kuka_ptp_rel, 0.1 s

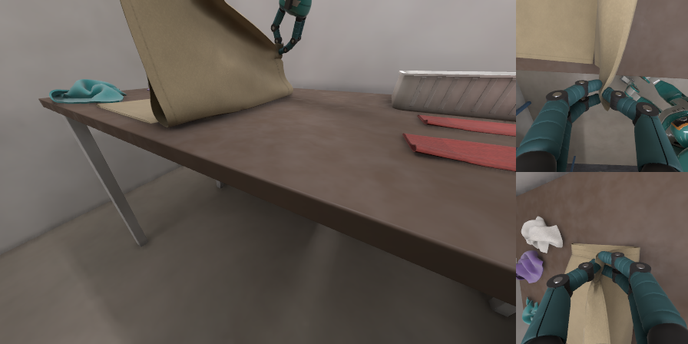R joints 110 61 -56 51 -105 75 -22, 776 -361 144, 51 1 -86, -70 -58 -42, 0, tips 0 -9 145, 12 3 146, -12 5 147. L joints 140 41 -76 75 -69 102 -77, 524 6 232, 0 1 -100, -82 -58 -1, 0, tips 0 8 143, 12 -8 144, -12 -7 144. Torso joints 354. Base. Head -22 32. Camera 174 -34 96, 79 -32 -53, -38 -93 0

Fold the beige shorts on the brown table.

; hold
